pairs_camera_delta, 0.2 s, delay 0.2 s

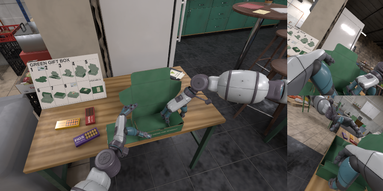R 172 130 846, 1 73 68, -98 15 -14, 56, tips 22 20 153, 29 96 155, 6 96 154. L -14 111 732, 76 -19 63, 48 82 -32, 119, tips 19 38 140, 30 -129 154, 6 -130 155. Base. Camera 1505, -1 -73 -68

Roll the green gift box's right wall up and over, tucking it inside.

R: position x=+0 y=+0 z=+0 rotation rx=+0.0 ry=+0.0 rz=+0.0 grip=-1 thumb thumb_x=+0 thumb_y=+1 thumb_z=+0 index index_x=+0 index_y=+0 index_z=+0 | L: position x=+2 y=-1 z=+3 rotation rx=+0.0 ry=-0.5 rz=+7.9 grip=-7 thumb thumb_x=+2 thumb_y=-29 thumb_z=+13 index index_x=+0 index_y=+6 index_z=+1 middle middle_x=+0 middle_y=+5 middle_z=+0 | base forward=+0 left=+0 turn_left=+0.0
